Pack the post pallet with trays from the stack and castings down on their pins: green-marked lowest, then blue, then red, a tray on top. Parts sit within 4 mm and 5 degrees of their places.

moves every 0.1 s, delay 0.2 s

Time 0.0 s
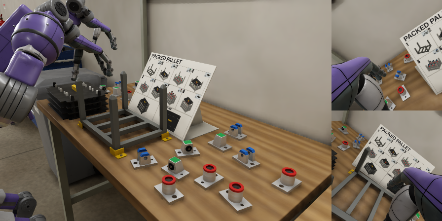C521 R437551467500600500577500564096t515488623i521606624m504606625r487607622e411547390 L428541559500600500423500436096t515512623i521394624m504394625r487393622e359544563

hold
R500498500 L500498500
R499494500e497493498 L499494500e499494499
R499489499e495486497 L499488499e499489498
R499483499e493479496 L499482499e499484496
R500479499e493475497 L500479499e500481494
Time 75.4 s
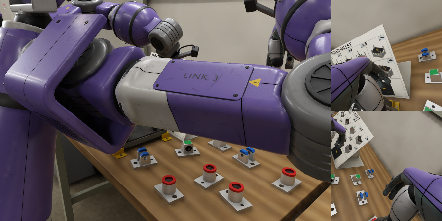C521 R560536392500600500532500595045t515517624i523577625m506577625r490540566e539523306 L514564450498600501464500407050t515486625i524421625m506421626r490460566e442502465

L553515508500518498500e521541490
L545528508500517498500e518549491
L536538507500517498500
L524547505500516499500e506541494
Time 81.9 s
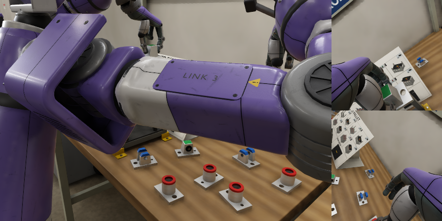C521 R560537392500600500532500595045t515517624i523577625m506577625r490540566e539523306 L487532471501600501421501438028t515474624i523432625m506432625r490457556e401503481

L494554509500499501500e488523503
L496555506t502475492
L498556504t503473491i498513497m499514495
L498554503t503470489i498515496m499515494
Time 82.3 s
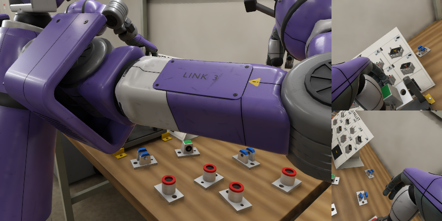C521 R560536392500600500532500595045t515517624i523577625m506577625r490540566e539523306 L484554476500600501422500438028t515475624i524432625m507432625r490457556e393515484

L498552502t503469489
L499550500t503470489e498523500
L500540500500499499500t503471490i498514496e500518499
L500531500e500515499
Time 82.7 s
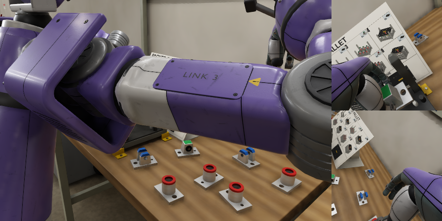C521 R560537392500600500532500595045t515517624i523577625m506577625r490540566e539523306 L483577477500600500422500438027t515474624i524432625m507432625r490457556e391527484

L500516500t503473491i499513496m499514495e500508499
hold
hold
hold
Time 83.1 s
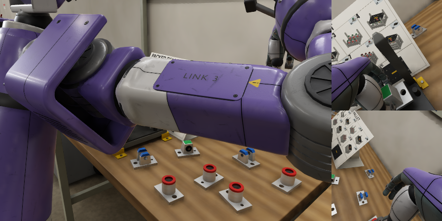C521 R560537392500600500532500595045t515517624i523577625m506577625r490540566e539523306 L483588477500600500422501437028t515475624i524432625m506432625r490457556e391533484

Lt503474491i498512496m499513495
hold
L500502500499500501500t503473491
L501507501498500503500t503471489i498514496m500514494
L501511501498499504500t503469489i498515496m500515494
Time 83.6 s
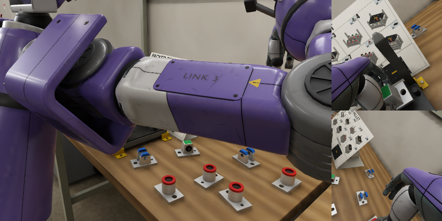C521 R560537392500600500532500595045t515517624i523577625m506577625r490540566e539523306 L483588477500600500422501437028t515475624i524432625m506432625r490457556e391533484

L500511500
L500511500t503469488m499516494
L500511500
L500509500t503471490i498514496m499514495
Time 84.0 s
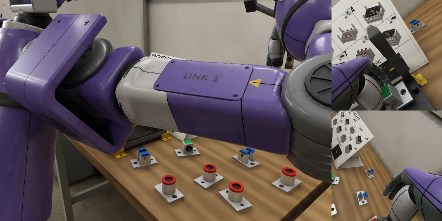C521 R561537392500600500532500595045t515517624i523577625m506577625r490540566e539523306 L483591478496600498423496436027t515474624i524432625m507432625r490457556e393534484

hold
Lt503473491i498513496
Lt503474491m499513495
Li499512496
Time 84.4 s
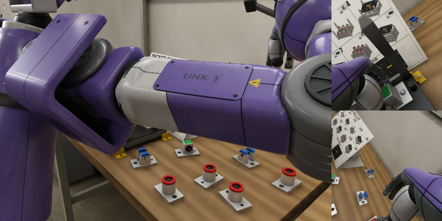C521 R560536392500600500532500595045t515517624i523577625m506577625r490540566e539523306 L483595478497600498423496436027t515475624i524432625m506432625r490457556e393536483

R495506505500503500500t500497500i501502500m500502500 Lt501487497i500506499m500507498
R487517515500509500500 Lt500499500i500500501m501500500
R479528525500515500500i500502500m500502500 L500499500t500501500i500499500m501499500
R474534530500518500500i500501500 L500499500t500501500i500498500m500498500
R472536532500519500500 L499494501t500501500m500498500
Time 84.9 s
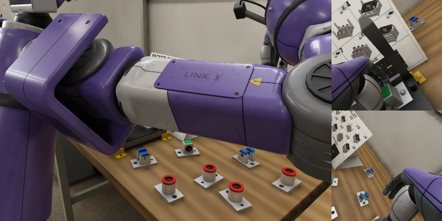C521 R557541396499600500540500592049t514515624i524579625m506579625r490540566e539523306 L483595478497600498423496436030t515476624i524431626m506431626r490457556e393536483

R472537533500519500500 L498485501t500502500i500497500m500498500
R472536533501520500500 L491475503t500508500i500492500m500493500r500501504
R471538533501520500500 L481466507500501500500t500507500i500494500r500501505e477480500
R472537532501520500500 L471464511t500505500r500501505e466478498
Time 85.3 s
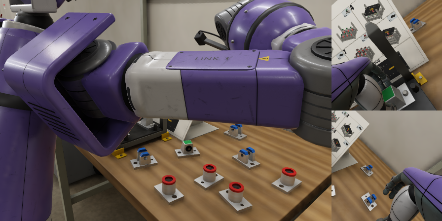C521 R546556410499600499563501577050t514514624i524579625m506579625r490540566e543519315 L482591478497600498423496436034t515478624i524428625m506428626r490457556e392535484

R471537533500520500500 L464463513500501499500t500501500r500501505e458479494
R472536533500520500500 L461468514r500501505
R472536533500520499500 L460469515500501500500r500501504
R472536532501520499500e494508576 L459470515500501500500r500501503
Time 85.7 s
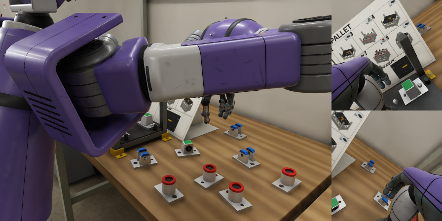C521 R534572423499600499582501557050t514514624i524579625m506579625r490540566e550513339 L470576482498600499422497437046t515484624i524423625m506423626r490459562e379527483

R473535531501519500500e487512571 L458471515
R476531527500517500500e484514560 L457471515500501500500
R482524521500513500500 L458472514
R488515513501508500500 L458471515500501500500
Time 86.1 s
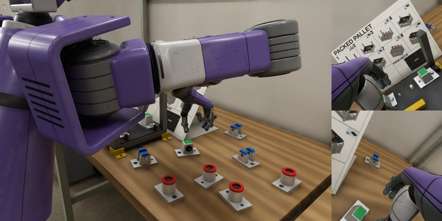C521 R523587436500600500595500532050t515514624i524579625m506579625r490540566e548516371 L453564489498600499422498438046t515484624i524423625m506423626r490460566e361522476

R495506505 L459472515500501499500
R499501501500501500500 L459472515
L458472514500501500500
L458472515
